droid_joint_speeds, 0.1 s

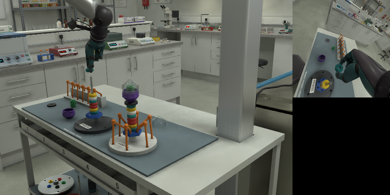R joints 33 48 -2 80 39 72 -118, 509 -183 244, -12 6 -99, 41 91 0, 16, tips 15 25 124, 15 67 125, 6 44 67, -10 42 60, -22 40 54. Torso joints 900. Base. Camera -159 -1251 486, 64 71 -29, 73 -68 -3

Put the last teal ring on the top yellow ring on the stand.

[0.16, 0.13, -0.02, -0.07, -0.05, 0.04, -0.16, 0.99, 0.000, 0.000, 0.000, 0.000, 0.000, 0.000, 0.000, 0.000, 0.000, 0.000, 0.000, 0.000, 0.000, 0.000, 0.000, 0.000, 0.000, 0.000, 0.00]
